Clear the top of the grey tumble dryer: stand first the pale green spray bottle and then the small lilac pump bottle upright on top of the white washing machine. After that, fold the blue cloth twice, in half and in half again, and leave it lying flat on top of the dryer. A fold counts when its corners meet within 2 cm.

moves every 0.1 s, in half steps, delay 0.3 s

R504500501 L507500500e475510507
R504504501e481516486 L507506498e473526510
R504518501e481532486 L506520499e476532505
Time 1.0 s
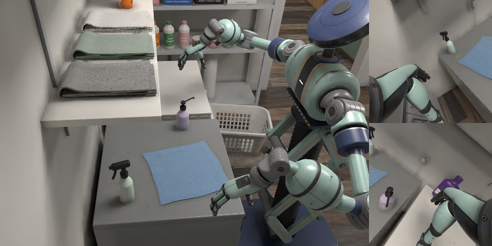C538 R514697609501600500401501489096t515488623i521606624m504606625r487607622e594683666 L540706408500600499600500510096t515512623i521394624m504394625r487393622e640694396

R503536500e479548485 L507538500e479542505
R502542501e481552486 L507546500e480548503
R502536501e479550487 L506538499e478546503
R503524502e481542486 L507526498e478536503
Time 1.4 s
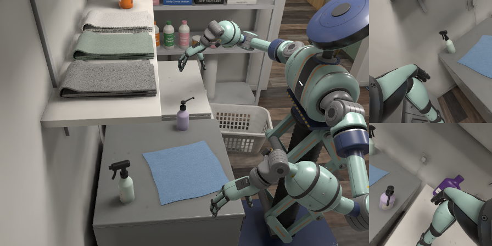C538 R514702609501600500401501489096t515488623i521606624m504606625r487607622e594688666 L541711408500600499599500510096t515512623i521394624m504394625r487393622e639699396

R504508501
hold
hold
hold
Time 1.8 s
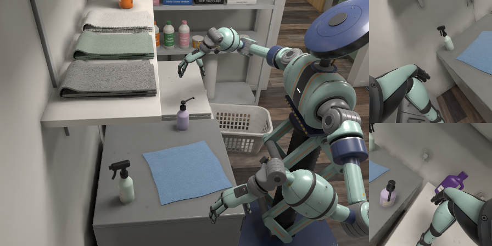C538 R514707609501600500401501489096t515488623i521606624m504606625r487607622e593694666 L540716408500600499599500510096t515512623i521394624m504394625r487393622e639705396

hold
R502502501497500500500t500502501i500498501m500497500r500497500 L498502503503498502500t500498501i500502501m500503500r500503500
R501504498492502501500t500505501i500495501m500495500r500495500 L484504508509494504500t500496501i500505501m500505500r500505500
R498510496484502501500t500504501m500495500r500495500 L465506514517490507500t500496501m500505500r500505500
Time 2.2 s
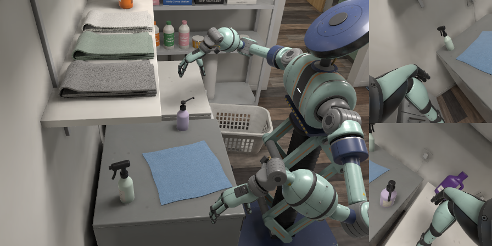C538 R514707609501600500401501489096t515488623i521606624m504606625r487607622e593694666 L540716408500600499599500510096t515512623i521394624m504394625r487393622e639704396

R494514491477504501500t500504501i500496500m500496500r500496500 L449508519522486511500t500496501i500504500m500504500r500504500
R493520490471504499500t500507501i500497501m500499500 L437510525525484513500t500492502i500503501m500501500
R491522488468504499500t500502500i500499500m500499500r500499500 L430512528529482514500t500498500i500501500m500501500
R491524488467506501500m500499500 L426510530531480515500m500501500
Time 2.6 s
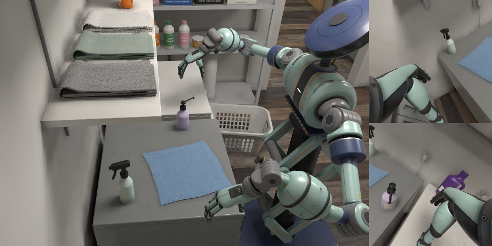C538 R513709608500600492401500490094t515492624i521601625m504601625r488602622e595694666 L534717410496600508599502515094t515508624i521399625m504399625r488398622e635707398

R492524487466506500500 L426512530531480515500
R494526488466506500500 L427512528528480516500
R492526487466506500500 L427512528528480516500
R492524487467504501500 L429512529531480515500
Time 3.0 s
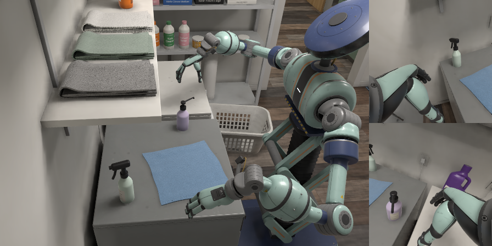C538 R511714603501594466400499494089t515495624i521599625m504600625r488600622e600698668 L515720418483594530595507531089t515505624i521401625m504400625r488400622e621717406

R492526487467504501500 L426512530531480515500
R492526487466506500500 L426512530528480516500
R492526487466506500500 L427514531528480516500
R495526486464506501500 L427514531531480515500
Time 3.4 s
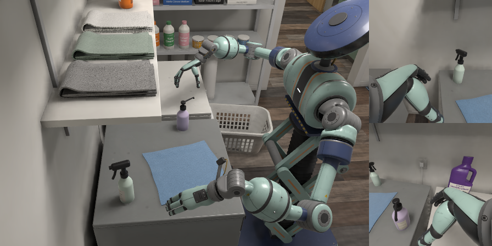C538 R508719599500583444400498498090t515495624i521599625m504600625r488600622e604702669 L498722425468583546588508546090t515506624i521401625m504401625r488400622e610724415

R495528486467506501500 L427514528531480515500
R495528484470506500500 L426514530529480514500
R494528478470506500500 L426518533529480514500
R494532468476504499500 L430522538523484512500
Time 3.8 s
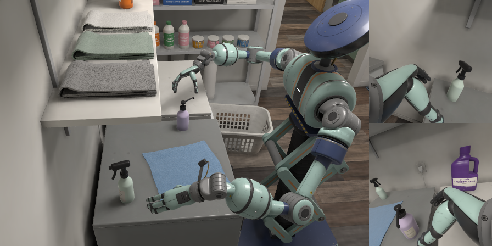C538 R506724596498568427400499502090t515495624i521599625m504600625r488600622e607706668 L483724431455570556581506558090t515506624i521401625m504401625r488400622e603728424

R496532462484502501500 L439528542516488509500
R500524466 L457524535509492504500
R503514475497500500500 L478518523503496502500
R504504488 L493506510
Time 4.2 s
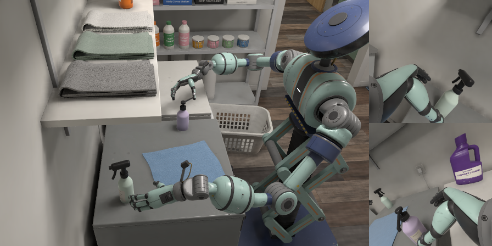C538 R504730589495553415400500506090t515495624i521599625m504600625r488600622e608716664 L466728439442554561573501568090t515506624i521401625m504401625r488400622e593731437

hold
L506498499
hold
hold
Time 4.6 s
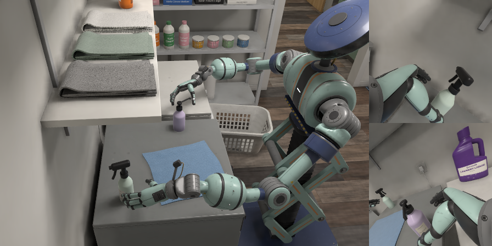C538 R504733585495551414400500505090t515495624i521599625m504600625r488600622e607720661 L461732443440551561572500570090t515506624i521401625m504401625r488400622e589731443

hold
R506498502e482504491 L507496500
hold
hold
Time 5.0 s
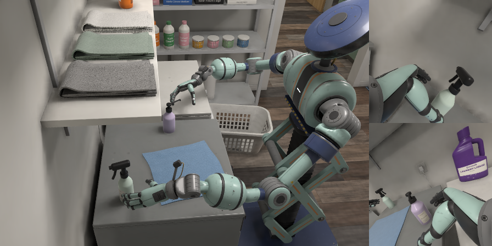C538 R504733585495551414400500505090t515495624i521599625m504600625r488600622e607720661 L461732443440552561572500570090t515506624i521401625m504401625r488400622e589731443

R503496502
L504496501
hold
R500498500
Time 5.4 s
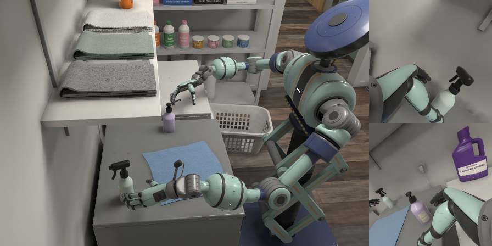C538 R504733585495551414400500505090t515495624i521599625m504600625r488600622e607719662 L462732443440551561571500570090t515506624i521401625m504401625r488400622e589731443

R492498497
R479500492
R463500486
R451500482
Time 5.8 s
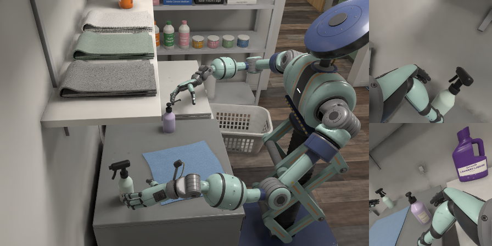C538 R503733585495551414400500505090t515495624i521599625m504600625r488600622e606719662 L462731443440551561572500570090t515506624i521401625m504401625r488400622e589731443

R445496480
R454498481
R469498487
R485498494
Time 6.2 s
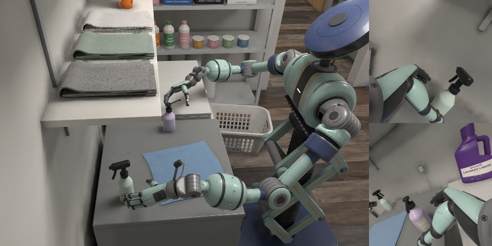C538 R493733581496551414400500505090t515495624i521599625m504600625r488600622e597723654 L462732443440552561571500570090t515506624i521401625m504401625r488400622e589731443

R496496499
R502498501500502500500
hold
hold
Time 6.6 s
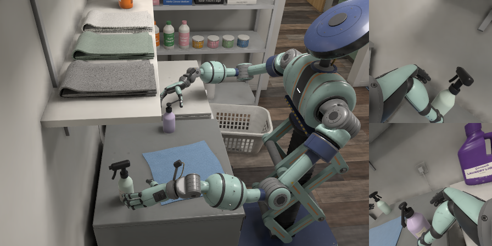C538 R488733579496551414400500505090t515495624i521599625m504600625r488600622e592724650 L462731443440552561572500570090t515506624i521401625m504401625r488400622e589731443

R502504491t500504500i500497500m500497500r500497500 L498504509t500496500i500503500m500503500r500503500
R501512478t500505500i500495500m500495500r500495500 L489512519t500494500i500505500m500505500r500505500
R500524463t500505500i500495500m500495500r500495500 L473522533i500505500m500505500r500505500
R498532452t500501500i500499500m500499500r500496500 L465530541t500499500i500501500m500501500r500504500
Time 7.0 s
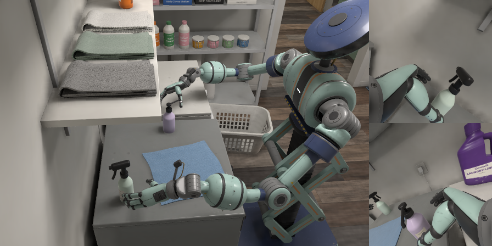C538 R488733579495551414400500506089t515495624i521599625m504600625r488600622e592724650 L461732443440551561571500570090t515506624i521401625m504401625r488400622e589731443

R499536444t500508501i500496501m500498500r500497500 L464532546t500492501i500504501m500503500r500503500
R499530447t500501500i500499500r500499500 L469530542500500500500t500499500i500502500m500502500r500501500
R502522460t500504500i500498500r500499500 L478522533t500496500i500502500m500501500r500501500
R503514472t500509500i500495500m500497500 L488514523t500491500i500505500m500502500
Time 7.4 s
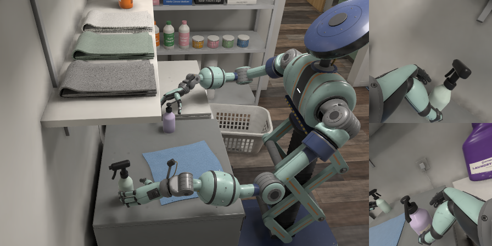C538 R487740569495551414400500506079t515501625i521594626m504595625r488594622e590729644 L454738451440552561572500570079t515499625i521406626m504405625r488406622e584729450

R503506485t500498500i500500499m500499500 L496504512t500502500i500499500m500501500
Ri500501500
R504498501
hold
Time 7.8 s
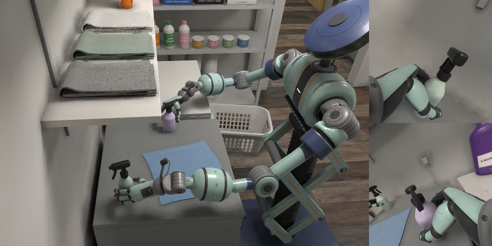C538 R486744562495551414400500506068t515508625i521589626m504592625r488593622e589731641 L449742456440551562572500570068t515492625i521411626m504408625r488407622e580727453

Rt500500499i500498500m500498500r500498500 Lt500499500i500501500m500502500r500502500
Rt500504500i500495500m500495500r500495500 Lt500496500i500504500m500505500r500505500
Rt500508500i500491500m500491500r500492500 Lt500492500i500507500m500508500r500508500
Rt500510500i500490500m500490500r500490500 Lt500490500i500510500m500510500r500510500
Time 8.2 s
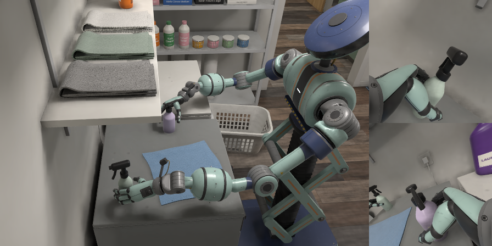C538 R486744562495551414400500506076t515501625i521592626m504592625r488593622e588732640 L449742456440551561572500570076t515499625i521408626m504408625r488407622e580727454

Rt500511500i500489500m500489500r500489500 Lt500490500i500511500m500511500r500511500
Rt500510500i500489500m500489500r500489500 Lt500490500i500511500m500511500r500511500
Rt500499500i500499500m500499500r500495500 Lt500491500i500505500m500499500r500505500
Rt500513499i500496499m500499499r500499500 Lt500501500i500501500m500501500
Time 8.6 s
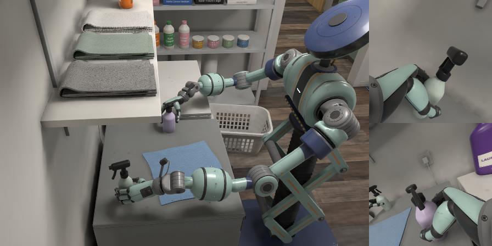C538 R486744562495551414400500506057t515510624i521582626m504583625r488583622e588732640 L449742456440552561572500570058t515490625i521417626m504417625r488417622e580727454

Rt501526496i500490498m500496498r500498500 Lt500489499i500506499m500504499r500501500
Rt502534493i499484497m500492498r500497499 Lt501477495i500513497m500509498r500503499
R502496501r500496499 L506494505t502468492i500518496m500510497r500504499
R502490501t502534492i499482497m500489498 L508486503r500505499
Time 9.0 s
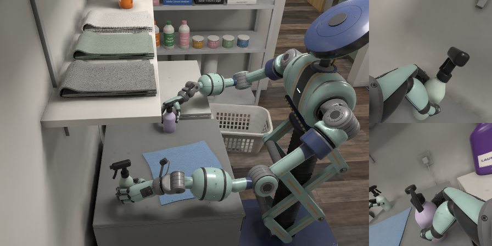C538 R486744562495551414400500506054t515511625i521579625m504581625r488578622e588732640 L449742456440552561572500570052t515487625i521422626m504420626r488422622e580727454

R503478502 L506476502t502468492i499519496m500512498
R504460501t502533492i500481497 L507458500
R504446501 L507444500
R506450502 L509448502
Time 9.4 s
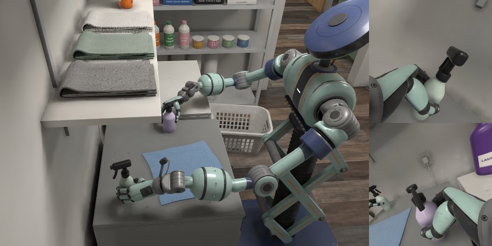C538 R486743562495552415400500506052t515513624i520579625m504581625r487579621e588732640 L449742456440552561572500570048t515485624i521423625m504421625r487423621e580727454

R506464502 L509464502
R504480501 L507482500
hold
hold
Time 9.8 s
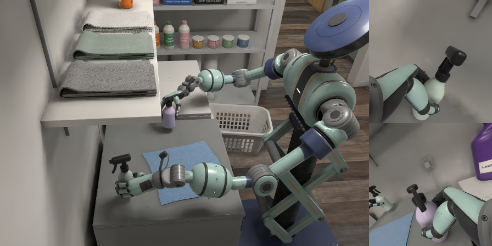C538 R486734562495552414400500506052t515513624i521579625m503581625r487579621e587729642 L449733456440552561572500570048t515485625i521423625m503422626r487424621e579725453

hold
hold
hold
R506494499 L508492503
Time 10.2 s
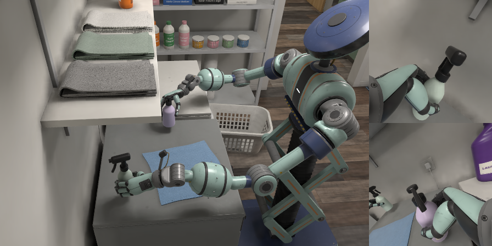C538 R486734562495552414400500506052t515513624i521579625m503581625r487579621e586728642 L449733456440552561572500570048t515485625i521423625m503422626r487424621e579725453

hold
L509492502
R507492500 L509492502
hold
